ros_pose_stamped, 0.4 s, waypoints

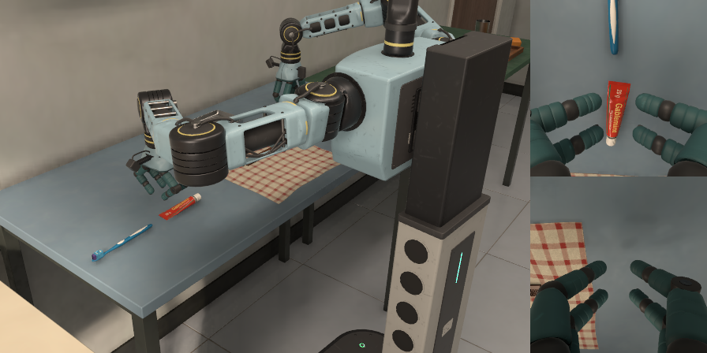R 525 -192 83, -1 0 -100, 7 -100 0, 24, tips 19 -20 131, 19 20 131, -19 20 131, -19 -20 131. L 380 394 54, 0 -1 -100, 99 13 0, 29, tips 19 22 109, 19 -23 109, -19 -22 109, -19 22 109. Base. Camera -588 1058 715, 62 -63 -47, -72 -70 0
right_pose: {position: {x: 0.5252, y: -0.1915, z: 0.0830}, orientation: {x: 0.999, y: 0.034, z: -0.004, w: 0.001}}
right_gripper: {position: 0.0240}
right_thumb: {thumb_x: 0.0186, thumb_y: -0.0202, thumb_z: 0.1309}
right_index: {index_x: 0.0186, index_y: 0.0201, index_z: 0.1313}
right_middle: {middle_x: -0.0186, middle_y: 0.0201, middle_z: 0.1314}
right_ring: {ring_x: -0.0186, ring_y: -0.0204, ring_z: 0.1313}
left_pose: {position: {x: 0.3798, y: 0.3943, z: 0.0537}, orientation: {x: 0.658, y: 0.753, z: -0.003, w: 0.004}}
left_gripper: {position: 0.0287}
left_thumb: {thumb_x: 0.0186, thumb_y: 0.0223, thumb_z: 0.1090}
left_index: {index_x: 0.0186, index_y: -0.0225, index_z: 0.1089}
left_middle: {middle_x: -0.0186, middle_y: -0.0225, middle_z: 0.1088}
left_ring: {ring_x: -0.0186, ring_y: 0.0219, ring_z: 0.1087}
base: {forward: 0.0000, left: 0.0000, turn_left: 0.000}

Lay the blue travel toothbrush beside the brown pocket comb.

right_pose: {position: {x: 0.5254, y: -0.1914, z: 0.0829}, orientation: {x: 0.999, y: 0.034, z: -0.004, w: 0.002}}
right_gripper: {position: 0.0238}
right_thumb: {thumb_x: 0.0186, thumb_y: -0.0196, thumb_z: 0.1310}
right_index: {index_x: 0.0186, index_y: 0.0202, index_z: 0.1318}
right_middle: {middle_x: -0.0186, middle_y: 0.0202, middle_z: 0.1318}
right_ring: {ring_x: -0.0186, ring_y: -0.0205, ring_z: 0.1314}
left_pose: {position: {x: 0.3541, y: 0.5359, z: 0.0529}, orientation: {x: 0.648, y: 0.761, z: 0.000, w: 0.002}}
left_gripper: {position: 0.0289}
left_thumb: {thumb_x: 0.0186, thumb_y: 0.0225, thumb_z: 0.1090}
left_index: {index_x: 0.0186, index_y: -0.0226, index_z: 0.1088}
left_middle: {middle_x: -0.0186, middle_y: -0.0226, middle_z: 0.1087}
left_ring: {ring_x: -0.0186, ring_y: 0.0222, ring_z: 0.1089}
base: {forward: -0.0001, left: 0.0000, turn_left: 0.000}
